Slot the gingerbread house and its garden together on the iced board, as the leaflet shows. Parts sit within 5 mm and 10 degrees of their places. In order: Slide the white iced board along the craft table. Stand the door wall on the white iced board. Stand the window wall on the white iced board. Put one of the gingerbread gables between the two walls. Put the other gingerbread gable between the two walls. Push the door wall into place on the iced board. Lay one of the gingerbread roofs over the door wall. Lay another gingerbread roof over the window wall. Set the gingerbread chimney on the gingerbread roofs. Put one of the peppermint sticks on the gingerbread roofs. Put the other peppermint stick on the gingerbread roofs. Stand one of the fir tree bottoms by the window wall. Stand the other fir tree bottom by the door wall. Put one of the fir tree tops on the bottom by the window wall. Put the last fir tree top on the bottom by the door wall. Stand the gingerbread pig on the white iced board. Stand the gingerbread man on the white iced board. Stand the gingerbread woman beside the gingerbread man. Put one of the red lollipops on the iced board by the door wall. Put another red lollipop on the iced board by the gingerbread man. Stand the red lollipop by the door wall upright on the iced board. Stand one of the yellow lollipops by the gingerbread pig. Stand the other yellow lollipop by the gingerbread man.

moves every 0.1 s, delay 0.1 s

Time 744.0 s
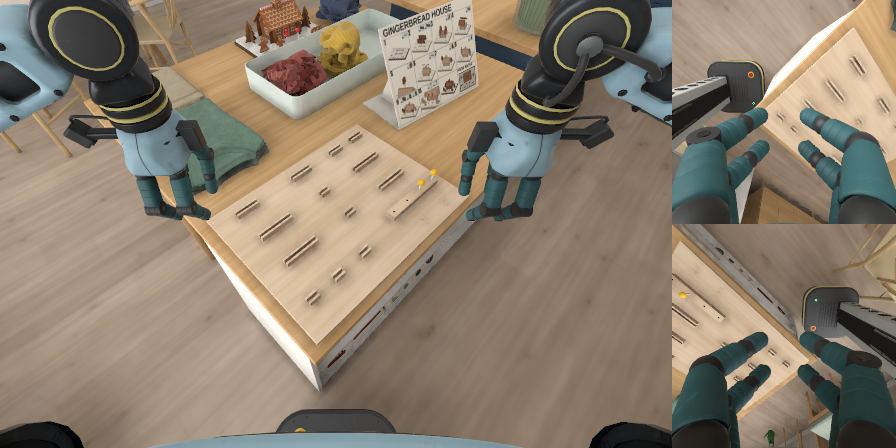C555 R550583321502600499499499400028t519478631i519522631m481522631r481478631e613548279 L451581319502600504498496600029t518522631i519477631m481477631r481523631e388550281 E500555

hold
hold
hold
hold
B502497500
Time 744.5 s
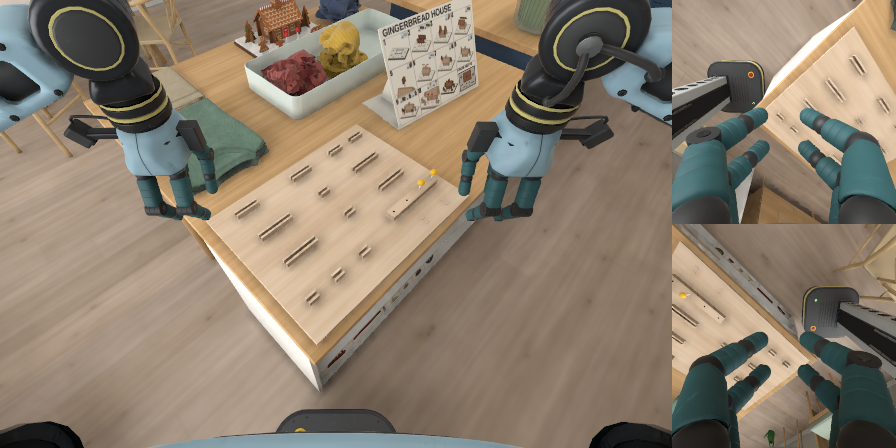C555 R550583321501600499499499400028t519478631i519522631m481522631r481478631e613548279 L451581319502600504498496600029t518522631i519477631m481477631r481523631e388550281 E500555

B508489500
B515480500
B517477500
B512484500
B507492500
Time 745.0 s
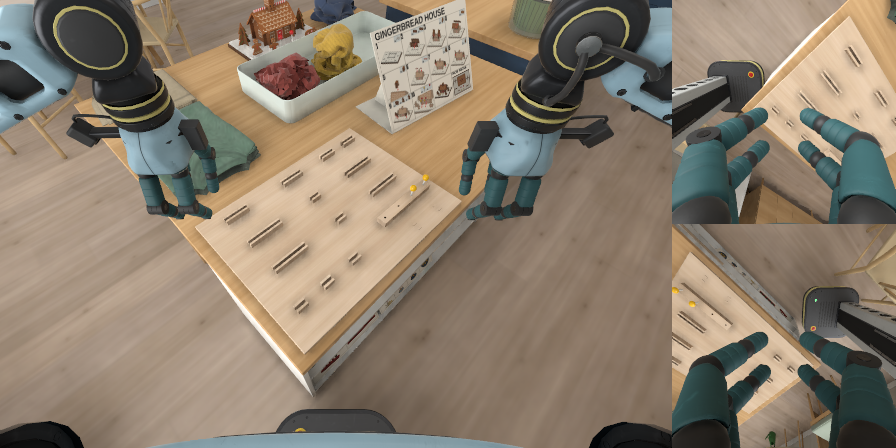C555 R550583322501600499499499400028t519478631i519522631m481522631r481478631e612548278 L452581320502600503498497600029t518522631i519477631m481477631r481523631e387550280 E500555

B510491500
B518482500
B527473500
B535465500
B541459500
